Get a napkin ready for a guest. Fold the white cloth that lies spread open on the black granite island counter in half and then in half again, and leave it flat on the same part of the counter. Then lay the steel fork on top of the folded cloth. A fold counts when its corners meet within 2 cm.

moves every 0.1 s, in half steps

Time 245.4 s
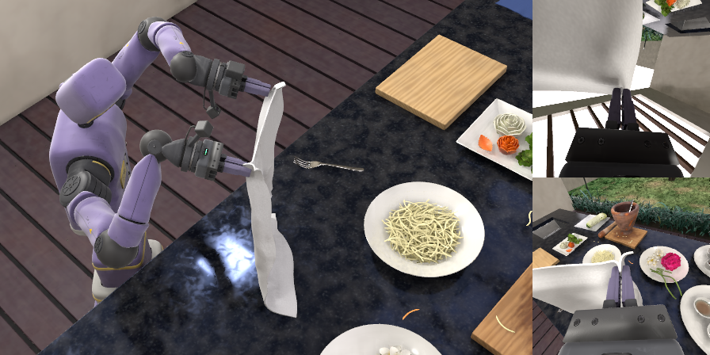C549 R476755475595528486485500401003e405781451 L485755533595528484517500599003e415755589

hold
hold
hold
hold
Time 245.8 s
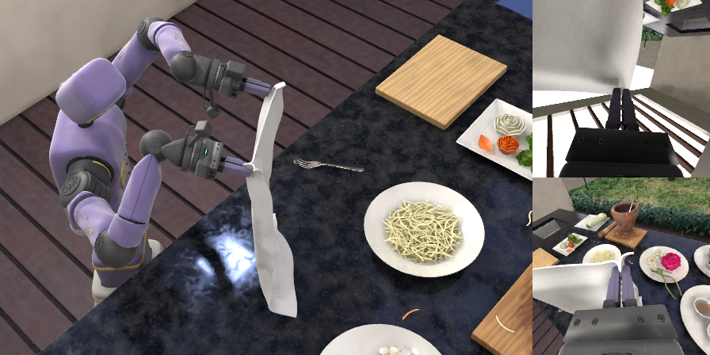C549 R476755475595528486485500401003e405781451 L485755533595528484517500599003e415755589

hold
hold
hold
hold
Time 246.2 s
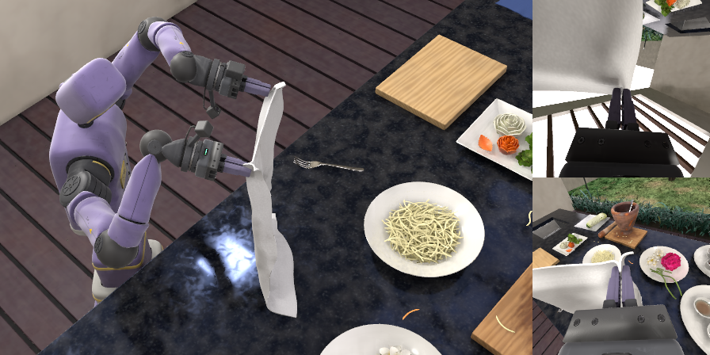C549 R476755475595528486485500401003e405781451 L485755533595528484517500599003e415755589

hold
hold
hold
hold
hold
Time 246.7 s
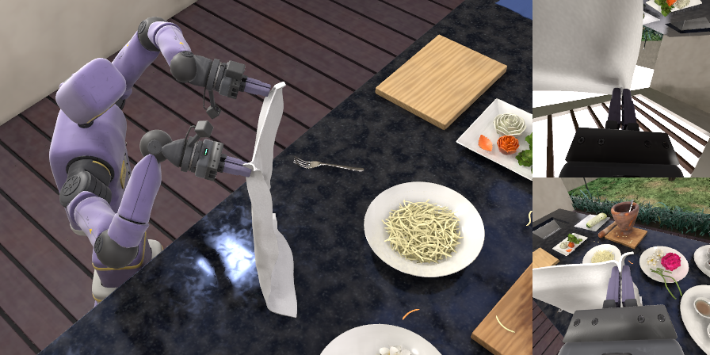C549 R476755475595528486485500401003e405781451 L485755533595528484517500599003e415755589

hold
hold
R503492500501502492500 L503484503499498493500
R507488505500502484500 L507472496499498486500
R504492505498502488500 L504480499498498488500
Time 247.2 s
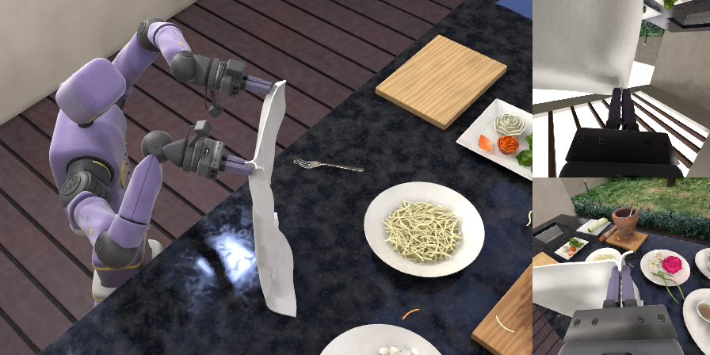C549 R477754476596523485485500401003e406781451 L486752532596523484516500599002e415755588

hold
hold
R497496503
hold
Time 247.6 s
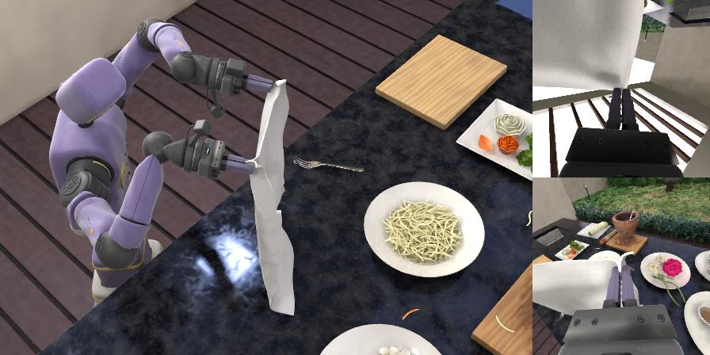C549 R477754476597521485485500401003e406781451 L486751532597521484516501599002e415755588

hold
L497498503
R496490501e505496503 L497490503e507500496
R494474502e512488505 L495474504e516494497
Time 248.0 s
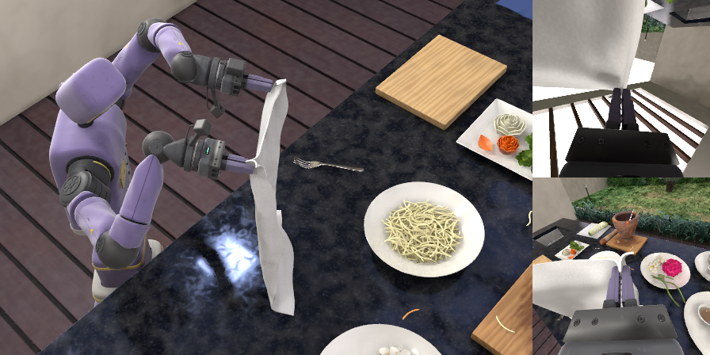C549 R477753476597521485485500401003e406781451 L487750532597521484516501599002e415755588

R495460504e516476507 L495460504e520488496
R497450503e517470512 L495450504e518482493
R497448503e517468512 L495450504e515480490
R497456503e512470508 L497458503e512478493
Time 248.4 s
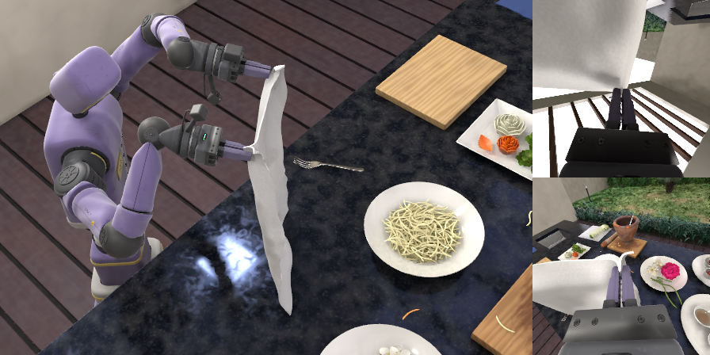C549 R477743476597521485485500401003e409774453 L486740532596521484516501599002e419750587

R497458503e511470507 L498460504e511476494
R497458503e509468508 L497458503e511474494
R497458503e508468506 L497458503e511474494
R497458503e508468506 L498460504e511474494
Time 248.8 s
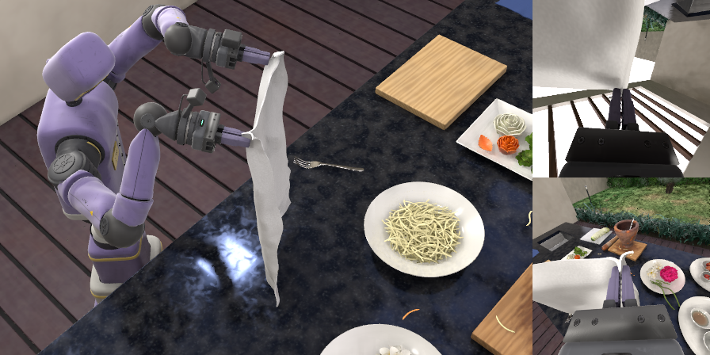C549 R477734476597521485485500401003e411767455 L486731531596521484516501599002e420744586

R497464503e507472505 L498466504e512478495
R497478503e507482502 L498478504e513488497
R498492501e507498502 Le510502497
hold
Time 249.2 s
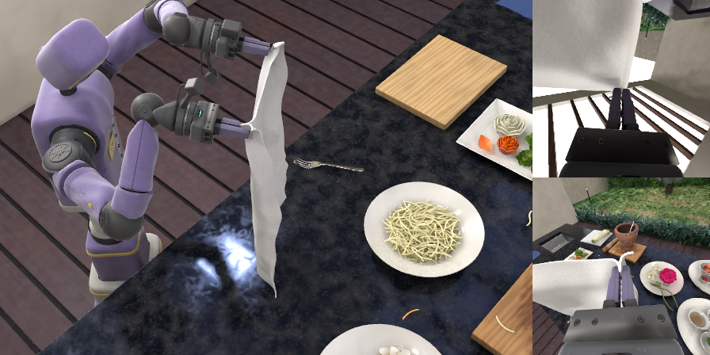C549 R477729476597521485485500401003e412763455 L487726532596521484516501599002e422741587

R497498503 L495500504
hold
hold
hold
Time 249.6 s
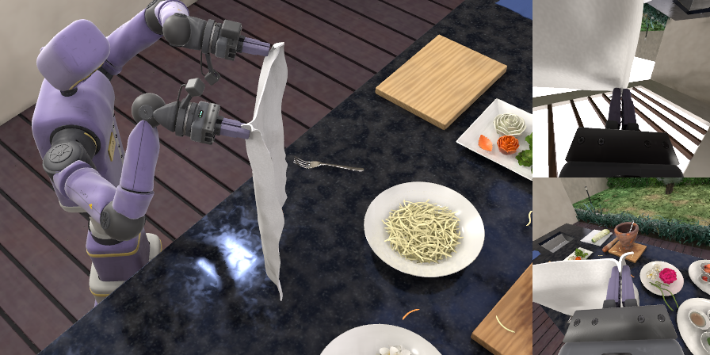C549 R477729476597521485485500401003e412763455 L487726532596521484516501599002e422741587

hold
R505498496500502497500 L506498498500502497500
R511498491498504494500 L518498490499504493500
R517500483496506493500 L527500483498504488500
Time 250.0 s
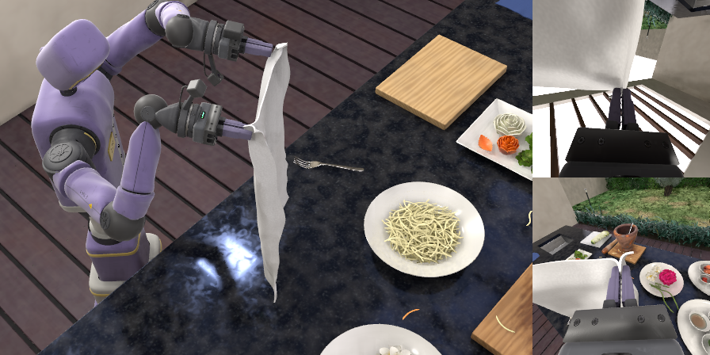C549 R479729475597519484483500401003e412763455 L489726530597519483517500598002e423742585

R522500479498506491500 L533500480499504486500
R526498478498506488500 L536498478497506484500
R526498478498508488500 L538498477496506483500
R525500477497508490500 L538498477496508483500
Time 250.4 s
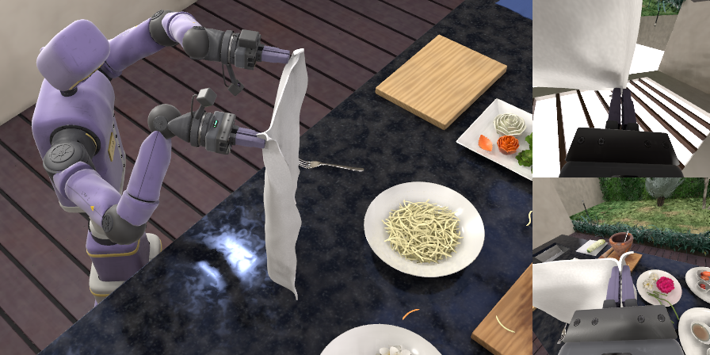C549 R486729469597512479478500402003e412766455 L498726524597508479521500598002e425745579

R523500478497508490500 L538500477496508485500
R522498479497506490500 L536500478496506485500
R520498481497506490500 L533500480497506484500
R517498483498506491500 L526498484499504486500
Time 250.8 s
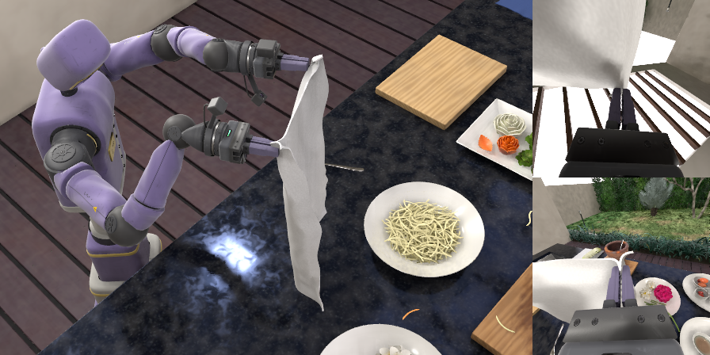C549 R492729464596504474474499404003e413768455 L507726518596496473527500596002e426749570

R514500489499506493500 L520500489498504488500
R509500492 L512500493498504491500
R503498495499502496500 L504500499498502494500
R500496497 L497500503
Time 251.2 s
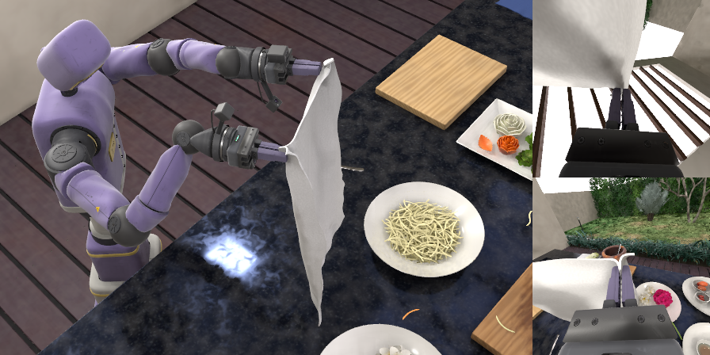C549 R495730461596500471471500404003e414769456 L512726515595490471529500596002e424751561

hold
hold
R495498504
hold
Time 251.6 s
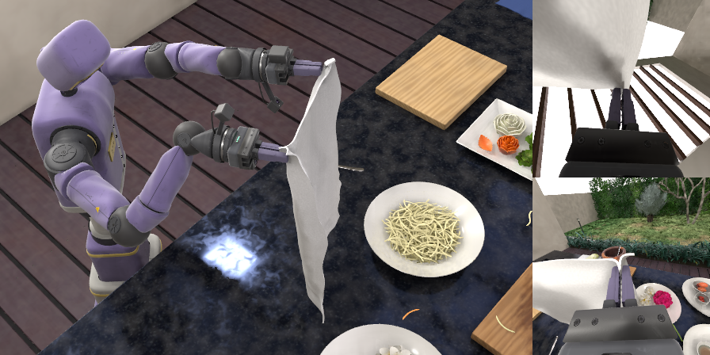C549 R495730461596500471471500404003e414769456 L512726515595490471529500596002e423751559

hold
hold
hold
hold
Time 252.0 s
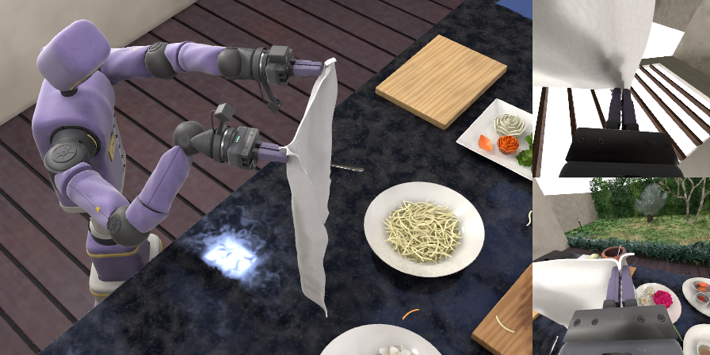C549 R495730461596500471471500404003e414769456 L512726515595490471529500596002e423751559

hold
hold
hold
hold
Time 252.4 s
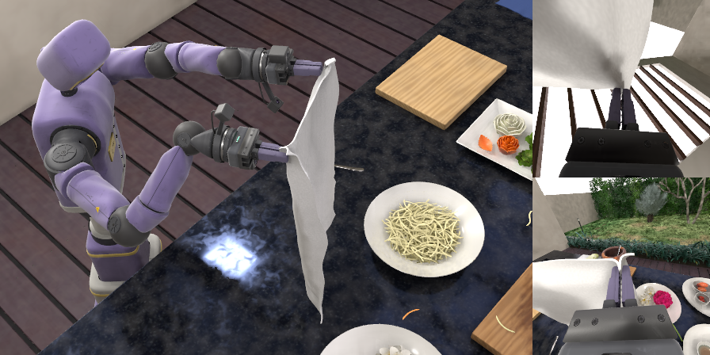C549 R495730461596500471471500404003e414769456 L512726515595490471529500596002e423751559

hold
hold
hold
hold
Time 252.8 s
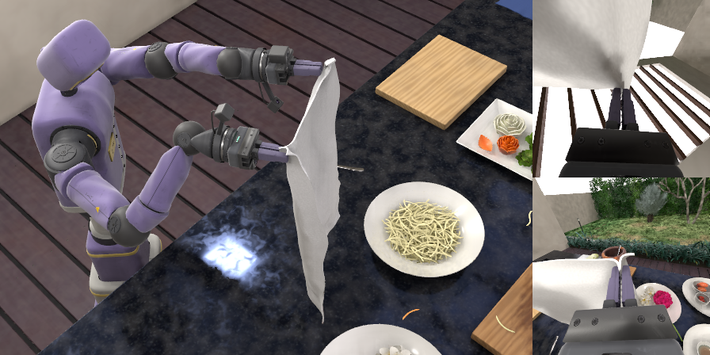C549 R495730461596500471471500404003e414769456 L512726515595490471529500596002e423751559

hold
hold
hold
hold
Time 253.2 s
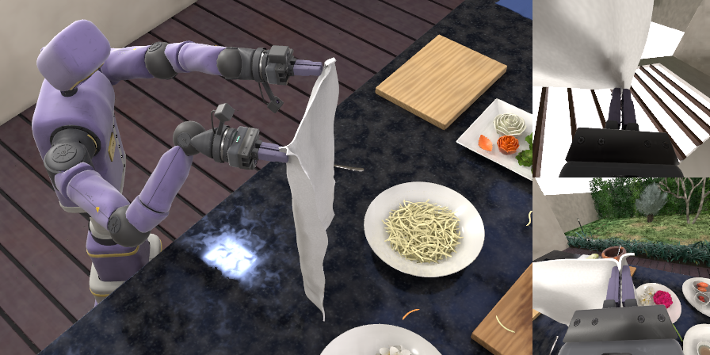C549 R495730461596500471471500404003e414769456 L512726515595490471529500596002e423751559

hold
hold
R495514507501500502500 L489516512501500502500
R495532512501500504500 L488532517501500504500
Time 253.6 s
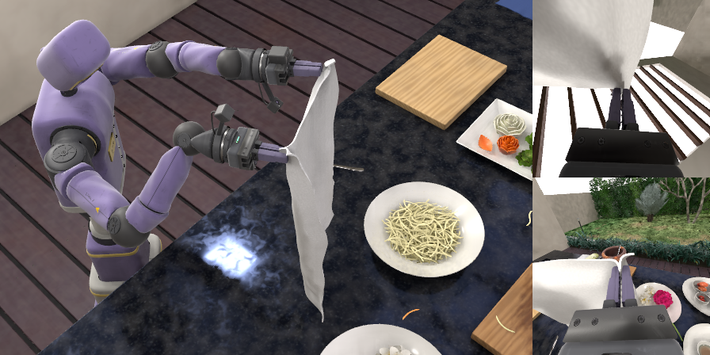C549 R495731461596500471471500404003e414769455 L512727515595490471529499596002e424752562

R490546519502502512500 L484546524502500512500
R481554521505502519500 L475556526504500517500
R460550520506500523500 L458552524508500522500
R442540517509500526500 L440542521509500526500
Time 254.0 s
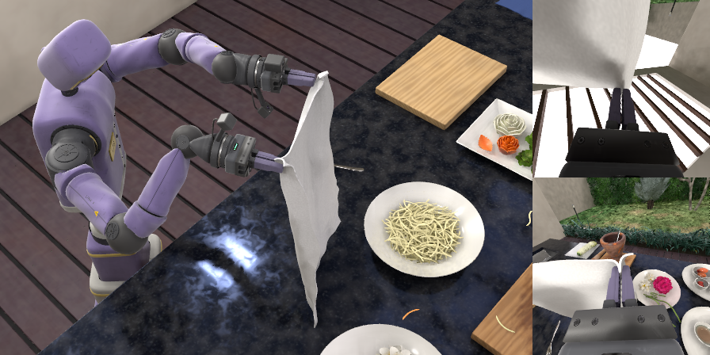C549 R491742465595513471471500404003e411772453 L508738519596502471529500596002e429754576

R433534516509500529500 L431536520509500529500
R433536519509500529500 L433536522509500529500
R436540519509502529500 L435540522510500531500
R440542518508502532500 L440544521510500531500
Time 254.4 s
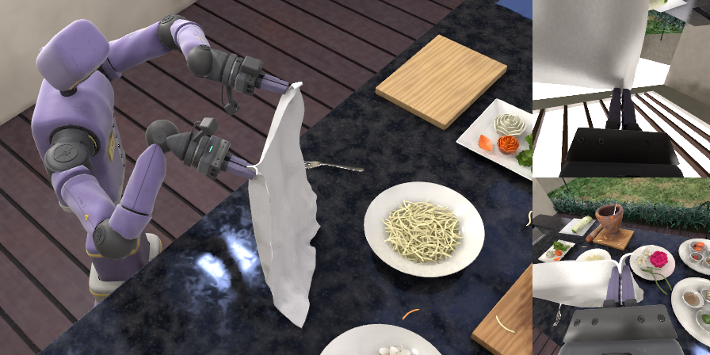C549 R477751469590534473471500404003e407771450 L493746523593525472529500596002e428752586

R443546519508500532500 L443548522510500531500
R443550516510500531500 L444552520508498532500
R445554515510502531500 L444554517508498532500
R447556515508502532500e486500493 L446556516510500531500e497500513
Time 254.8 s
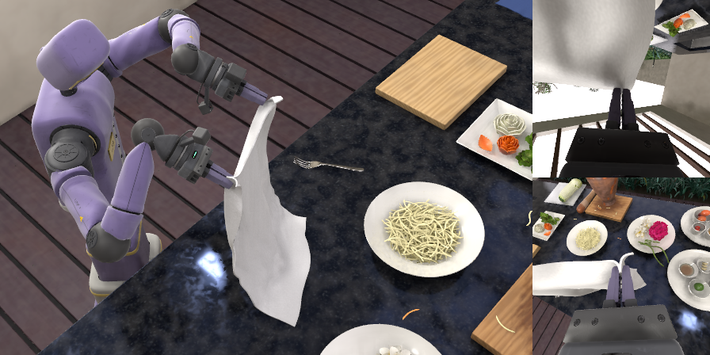C549 R465762472580555476471500404003e404772448 L481758527585546474529500596002e427752591

R449556516508500532500e482496491 L448558519510500531500
R449556516509500529500e478498489 L448558519510500531500
R446556516509500529500e482502491 L448558519510500531500
R446556516508500532500e484504493 L446558519510500531500
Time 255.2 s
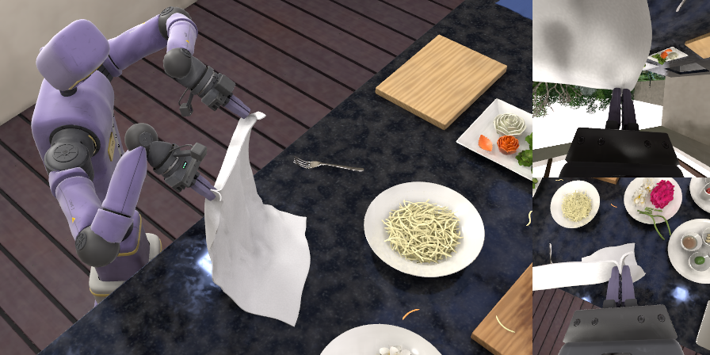C549 R454775476566573480471500404003e399771446 L471771530572566478530500596002e427753595

R446556516508502532500e486506493 L446556519510500531500
R446556516510502531500 L446556519509498529500
R446556516510500531500 L446556519509498529500
R446554516507500531500 L447554518510500528500
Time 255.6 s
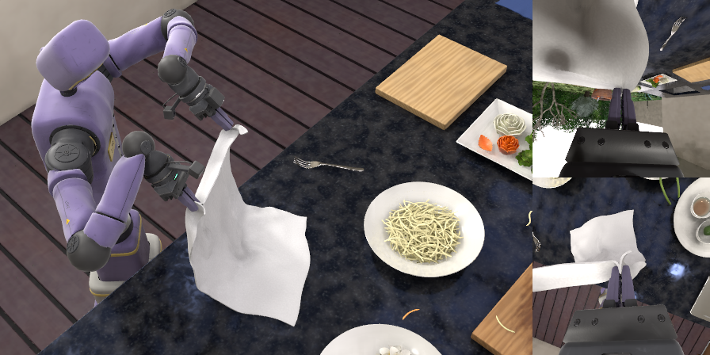C549 R443788479547587486471500404003e394772444 L459783534556581483529500596002e428756597

R447552515507500531500 L450552518509500526500
R450550515507500528500 L451550520508500525500
R456544513506502523500 L456546516508500522500
R462536511507502521500 L462538513507500521500
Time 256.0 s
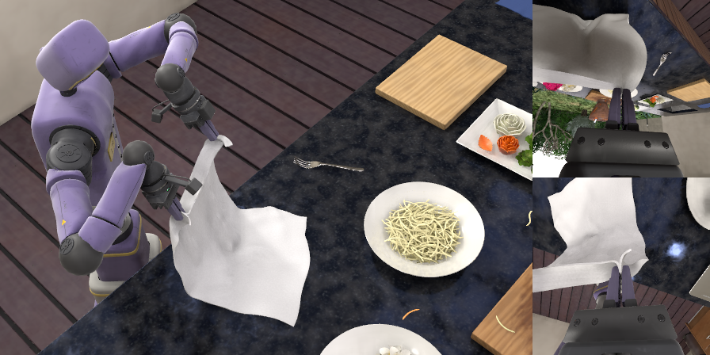C549 R433799482529595491471500404003e391773443 L450794537541590488529500596002e429761598

R471528509506500516500 L471528511506500516500
R477520506502500512500 L478520511503500510500
R487510503501500507500 L485510507502500506500
R494502502 L494502505
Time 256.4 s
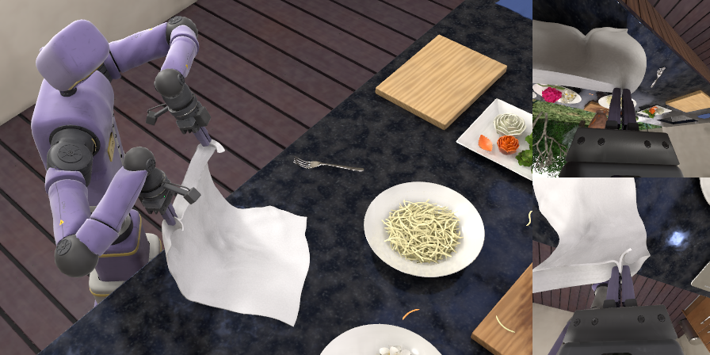C549 R429804483520598494471500404003e389774442 L445799538533594490529500596002e429763598

hold
hold
hold
hold
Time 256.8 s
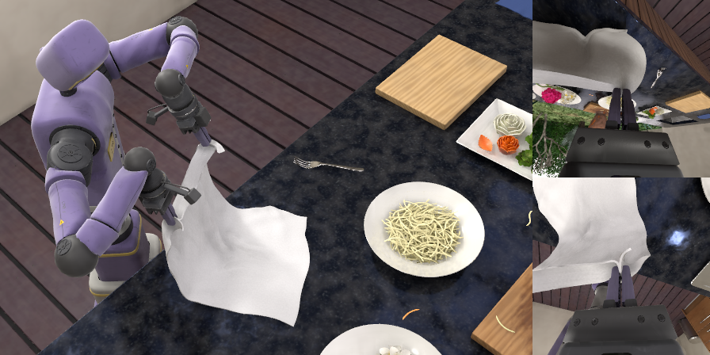C549 R429804484520598494471500404003e389774442 L445799538533594490529500596002e429763598

hold
hold
hold
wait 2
R512504493497498497500 L509506495499498496500
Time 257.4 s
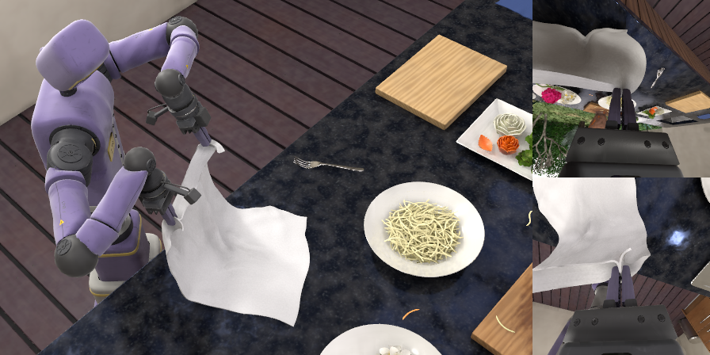C549 R429804483520598494471500404003e389774442 L445799538533594490529500596002e429763598

R528508484498498494500 L524514488498498491500
R541514477498496491500 L536520481498496488500
R548518473497496490500 L544524474496496485500
R552522472495496488500 L546528475496496483500
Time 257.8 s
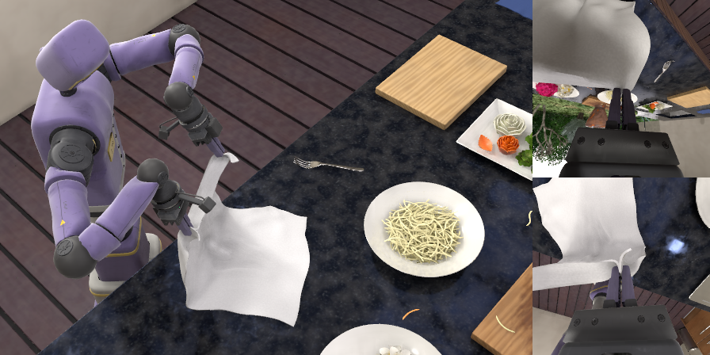C549 R439808478526596493474500403003e388775442 L455805532542590489526500597002e431766594

R554524474497496490500 L548532476496496483500
R553526477497496490500 L549532478495496481500
R553528477498496491500 L547534479495496481500
R553530477496496493500 L546536480495496481500
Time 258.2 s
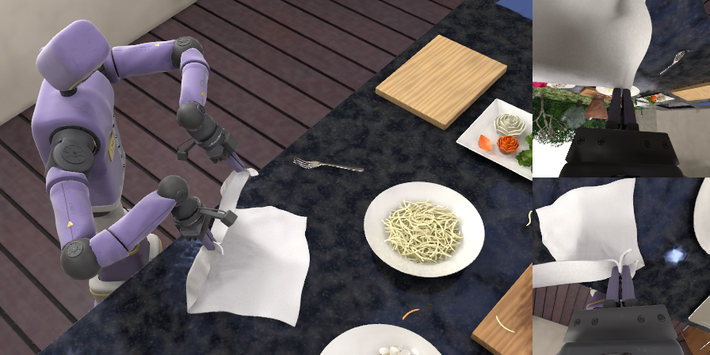C549 R451815472532595493477500403003e391777443 L466813527554583488523500597002e432771589

R553532479496496493500 L546538480495496481500
R552536481499496493500 L544540481496496483500
R549536480499496493500 L544540484496498483500
R544534484 L538538487496498483500
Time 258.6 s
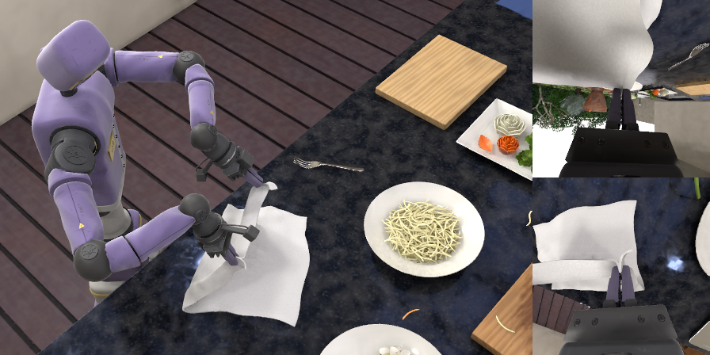C549 R463823467535593493480500402003e395781445 L477822522564576487520500598002e432777583

R539532488497498497500 L534534490497498484500
R534526490 L528530493497498487500
R525520492 L521524493498500491500
R510512497500500497500 L509512498499500493500
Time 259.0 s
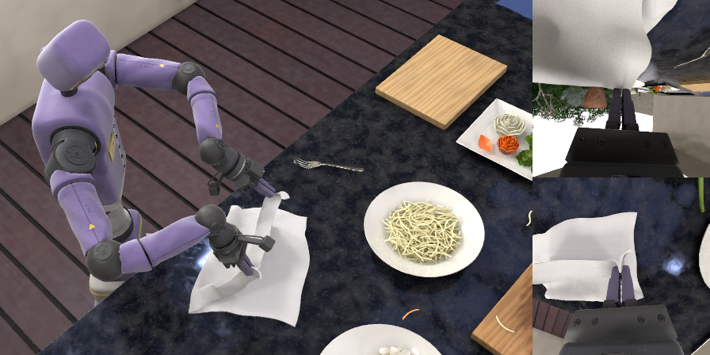C549 R470829465536593493481500402003e400785447 L483828520570570487519499598002e432783579

L500502503
hold
hold
R498498501
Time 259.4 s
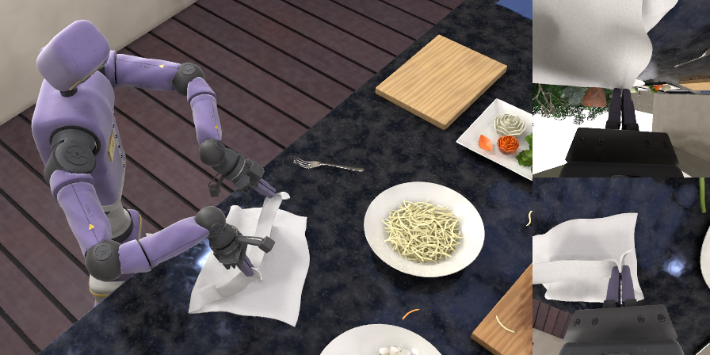C549 R470829465537593493481500402003e400785447 L483828520571569487519500598002e432783579

hold
R498504501 L497506503
R497518503e507526505 L497520503e499526496
R497534503e507546505 L497534503e500548497
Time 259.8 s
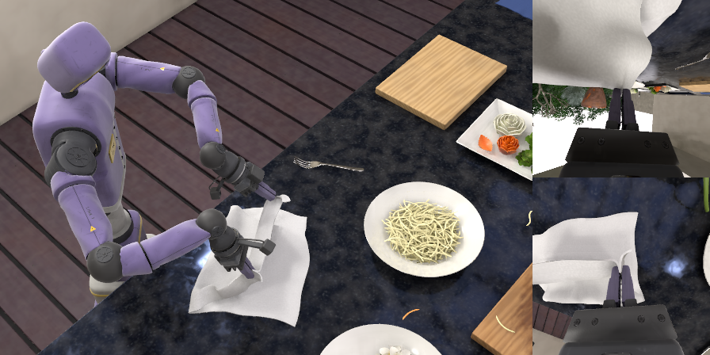C549 R470833465537593493481500402003e400787448 L483832520571569487519500598002e431786579

R498546501e507556505 L497546503e500558497
R498548501e507556505 L497548503500500500500e500558497
R497546503e505554503 L497546503e500556497
R496542501e505552503 L495542504e500552497
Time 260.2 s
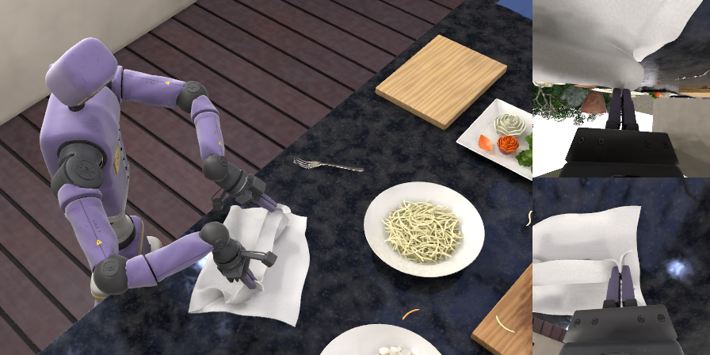C549 R470844465537593493481500402003e400799448 L483843520571569487519500598002e432798579

R496536501e505548503 L495536504e500548497
R497532503e505544503 L498534504e502544496
R497532503e508544504 L498534504e502544496
R497528503e507544502 L498528504e503542497
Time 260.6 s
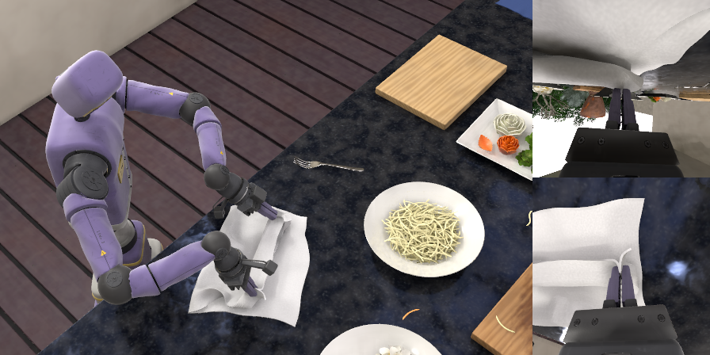C549 R470852465537593493481500402003e400809448 L483851520571569487519500598002e432809580

R496516501e507536502 L497514503e503532497
Re505520503 Le500516497
hold
R497498503
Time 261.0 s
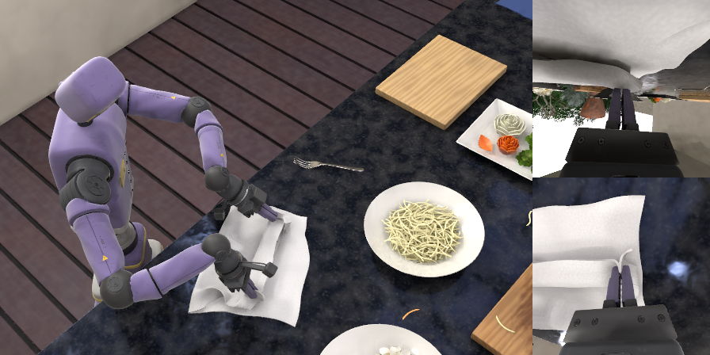C549 R470853465537593493481500402003e400813448 L483852520571569486519500598002e432813580

hold
hold
R493478504 L491478505
R484454506 L484454508500500503500
R475436508498500501500 L475438510501500504500
